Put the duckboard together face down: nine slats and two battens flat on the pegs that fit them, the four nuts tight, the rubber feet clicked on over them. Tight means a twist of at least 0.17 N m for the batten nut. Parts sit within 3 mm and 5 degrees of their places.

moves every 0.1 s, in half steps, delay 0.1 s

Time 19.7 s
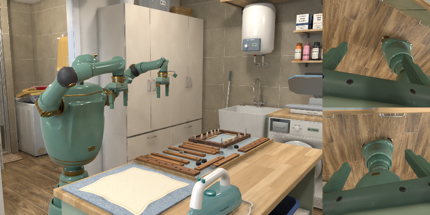C508 R445553632500600499453499412110e396511581 L504551735500600499453499412110e453507786

hold
L498498501 B501502497
B504509489
L500500500 B508518479
B512527468
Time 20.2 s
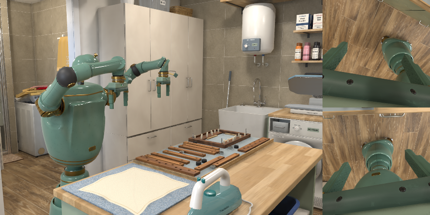C508 R445553631500600499451500413110e396511581 L506551733500600499451499413110e456507786

B517534458
R501498502 B521541449
B524547441
B526553434
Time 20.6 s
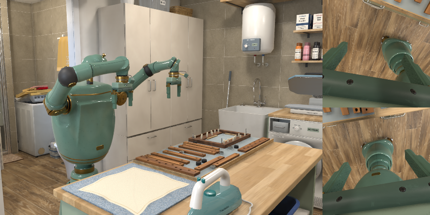C508 R451553631500600499440499420110e395511587 L525551724500600499440499420110e479507783

B528556430
R500500500 B530558428
B531559427
B531559427
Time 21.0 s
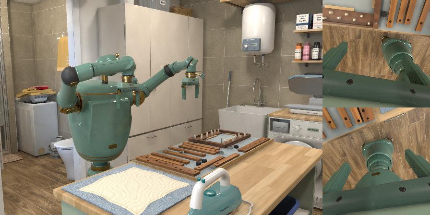C508 R459553629500600499425499434110e395511597 L550551704500600499425499434110e516507772

B529557429
B527554434
B525549440
B521543447
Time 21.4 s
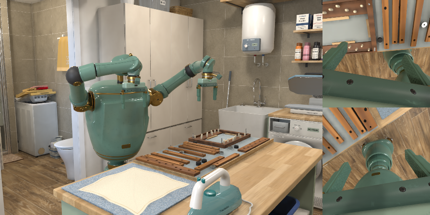C508 R466553625500600499413499451110e397511606 L571551680499600500413499451110e552507753

B517536455
B514529465
B510520476
B505511487
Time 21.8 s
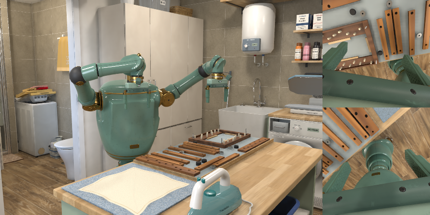C508 R470553622499600499408499462110e400511613 L581551664499600500408499462110e573507737

hold
hold
hold
hold
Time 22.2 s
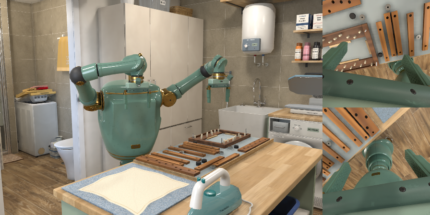C508 R470553621500600499407499463110e400511614 L582551662499600500407499463110e576507733

hold
hold
hold
hold
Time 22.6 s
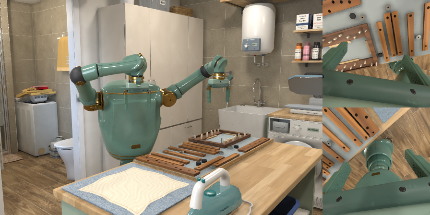C508 R470553621499600499407499463110e400511614 L582551662499600500407499463110e576507734

L503500503498498501500
L506500506494496502500
L509498510491492505500
L514498512489488506500e502510527
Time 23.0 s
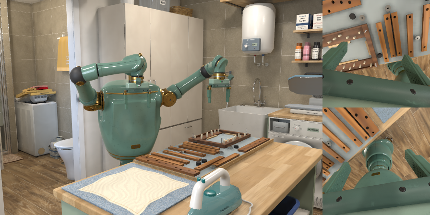C508 R470553621500600500407499463110e400511614 L583551663498600497408497461110e577508735

L519500513485486507500e502514533
L519502513482484510500e507526540
L521506512479482513500e512538542
L520508508477480514500e512544542
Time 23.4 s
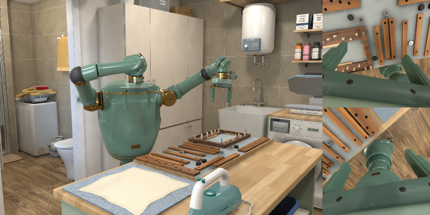C508 R470553621500600500407499463110e400511613 L586551665493599485413486452110e578513742

L518512503474480517500e513552540
L513514496472482518500e514562537
L506514485469484521500e514566531
L498516475470488523500e516572518
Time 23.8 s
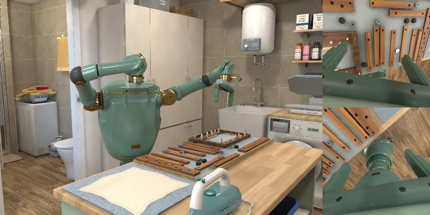C508 R470553621500600500407499463110e400511613 L590554665484592464424466445110e580524751

L491520465473490526500
L479526456477492526500e520580489
L465534450483496526500e522578476
L449544447494500525500e519572460
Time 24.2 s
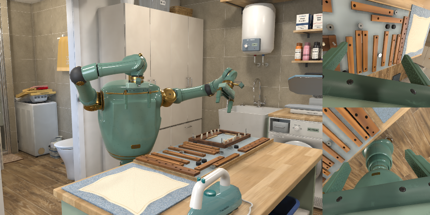C508 R470553621500600499407499463110e400511614 L587559657471579446436442449110e584540752

L434554446506504523500e518566446
L422560448515506520500e515552430
L410556451521510514500e512534427
L407554459528512508500e509518417
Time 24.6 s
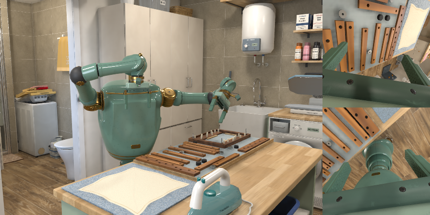C508 R470553621499600499407499463110e400511614 L573571645457576452445435447110e588554741

L406548463527514500500e504512417
L412540470527514491500e500500418
L419534476525512486500e497484419
L429528483523512480500e493470422
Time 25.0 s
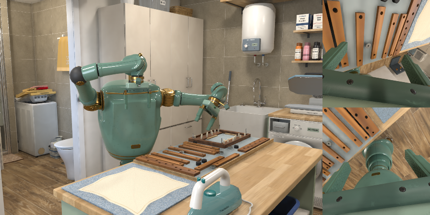C508 R470553621499600499407499463110e400511614 L554580638455585472438448441110e589556723

L440522490522510476500e489464428
L454520494520508472500e488460437
L466516499516506472500e483452442
L477512501513502470500e485456454
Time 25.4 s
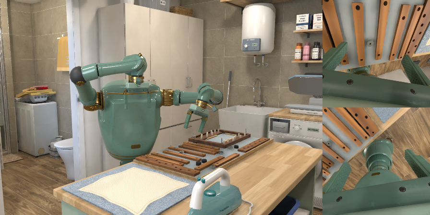C508 R470553621499600499407499463110e400511614 L542586635470595490427470439110e587549708

L488506502510500472500e483456461
L494506502508500474500e483458468
L501502502507500477500
L503502503506500479500e487470481
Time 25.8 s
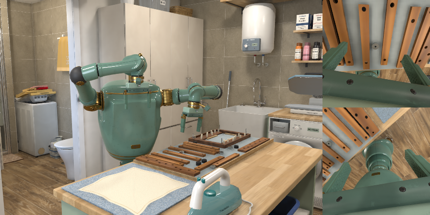C508 R470553621499600499407499463110e400511614 L539588635489599497422490438110e584540699

L503500503503500484500
L503498501501498489500
hold
hold
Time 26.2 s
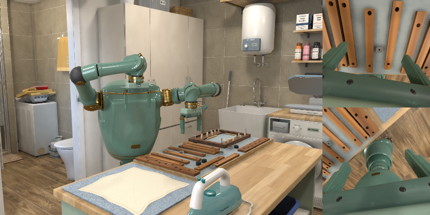C508 R470553621499600499407499463110e400511614 L540588636500600500422500437110e582535696

R477504501500504500500 L485496492500498500460
R450508502500508500500 L467496481502494499460
R416514500500512500500 L438514465502490499460
R393520501500516500500 L419538453500486500464
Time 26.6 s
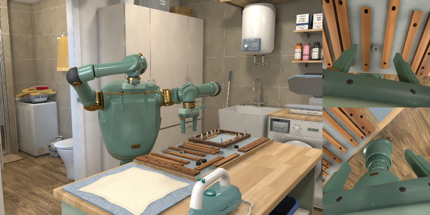C508 R463554621500600499406499467110e395512613 L536588633500600500424500435070e580534692

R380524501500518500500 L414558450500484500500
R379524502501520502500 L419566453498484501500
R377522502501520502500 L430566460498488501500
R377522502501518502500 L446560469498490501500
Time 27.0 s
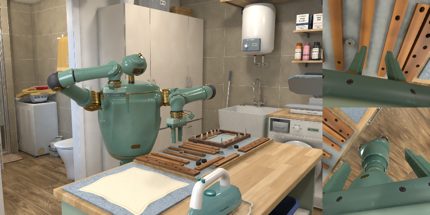C508 R439560621500600499402500480110e372518615 L519600622500600501432501427038e570537676

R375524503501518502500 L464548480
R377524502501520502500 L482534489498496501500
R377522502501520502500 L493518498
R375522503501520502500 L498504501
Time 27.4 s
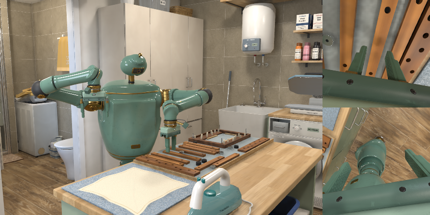C508 R413565621501600500400500494110e347528627 L512609618500600501435501424038e564542668

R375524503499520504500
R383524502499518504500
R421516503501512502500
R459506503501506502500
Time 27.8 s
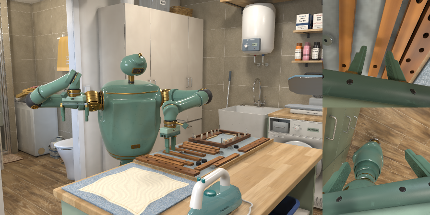C508 R388570621501600499400501507110e329544645 L512609618500600500435500424038e564543668

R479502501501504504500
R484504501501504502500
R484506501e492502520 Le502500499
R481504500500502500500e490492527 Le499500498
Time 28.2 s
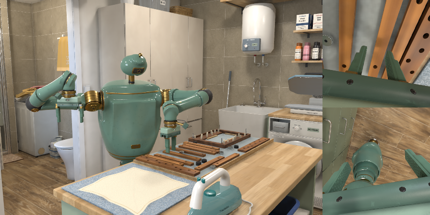C508 R384571621500600500401500510110e327549650 L512609618500600501435500424038e564543668

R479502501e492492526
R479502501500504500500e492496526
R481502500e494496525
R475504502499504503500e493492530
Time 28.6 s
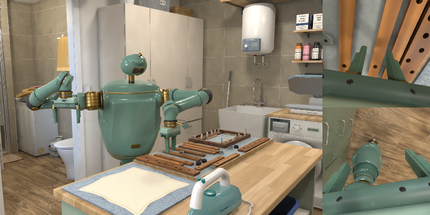C508 R379572621500600500401500512110e325548655 L512609618500600501435500424038e564542668

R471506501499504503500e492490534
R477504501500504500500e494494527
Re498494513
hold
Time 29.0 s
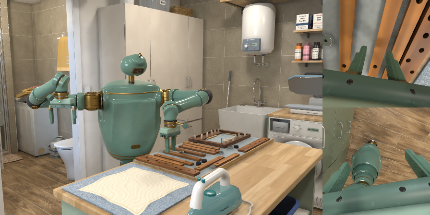C508 R375573621500600500401500515110e323547661 L512609618500600500435500424038e564543668

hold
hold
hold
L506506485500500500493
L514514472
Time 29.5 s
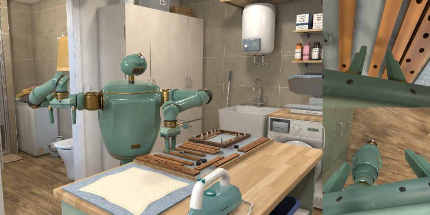C508 R375573621499600500401499515110e323547662 L512609618500600501435500424038e564543668

L513520470499500503500
L510520478
L507514489
hold
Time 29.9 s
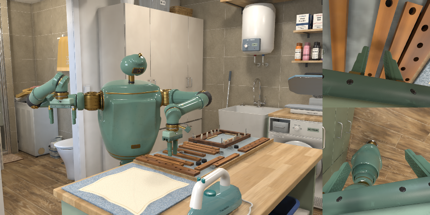C508 R375573621499600500401500515110e323547662 L514613613499600500435499424031e562546667

hold
hold
L501506502
L500512500
L500516500
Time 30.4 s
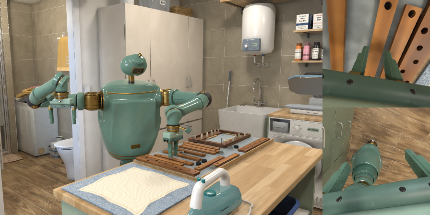C508 R375573621500600500401500515110e323547662 L515614612499600500435499424031e562547667

L498516501
L499510503
L501504502
hold
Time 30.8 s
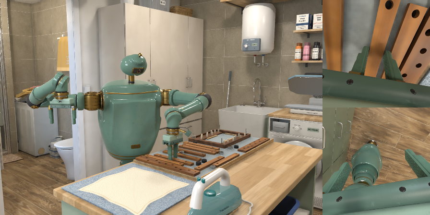C508 R375573621500600500401500515110e323547662 L515618612499600500435499424031e562549666

hold
L500500500500500500469
hold
hold
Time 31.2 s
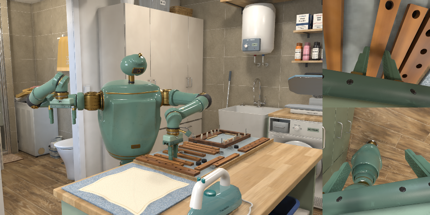C508 R375573621500600500401500515110e323547662 L515618612499600500435499424027e562549666

hold
L500496500
L500484500
L499472503
L499464503
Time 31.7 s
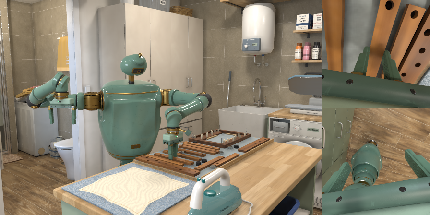C508 R375573621499600500401500515110e323547662 L515616612499600500435499424027e562548666

L500464500
L500476500
hold
hold
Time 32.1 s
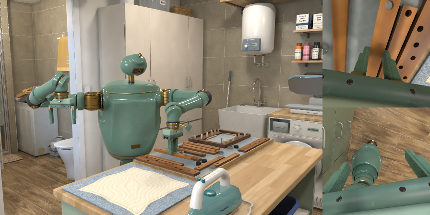C508 R375573621500600500401500515110e323547662 L515610612499600500435499424027e562544667

hold
L514490518
L531478538
L554470562
L571470582
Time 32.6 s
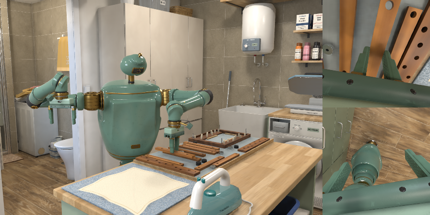C508 R375573621500600500401500515110e323547662 L518608616499600500435499424027e566543670

L582472595
L584476601
L582478602
L580480602
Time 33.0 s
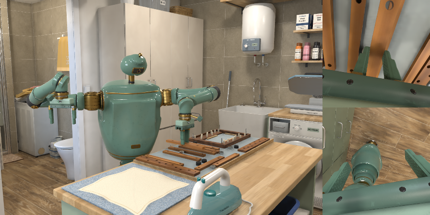C508 R375573621500600500401500515110e323547662 L534602635499600499435498424027e581540691

L580482604
L580484604
L580488604
L578492605
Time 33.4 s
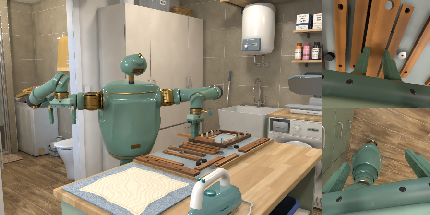C508 R375573621500600500401500515110e323547662 L551599656499600499435498424027e589542719

L577494607
L577498607
L575506608
L573514607
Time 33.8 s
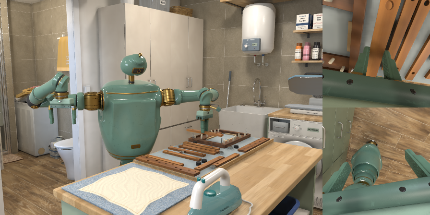C508 R375573621500600500401500515110e323547662 L567597678499600499435498424027e586550749

L565524595e448544597
L553534577e453538574
L533538548e467532542
L516532524e482518523
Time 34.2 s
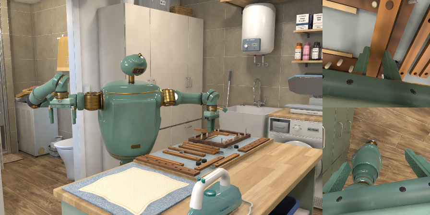C508 R375573621500600500401500515110e323547662 L580602698499600499435499424027e575559770

L507518508
hold
L500500500
hold
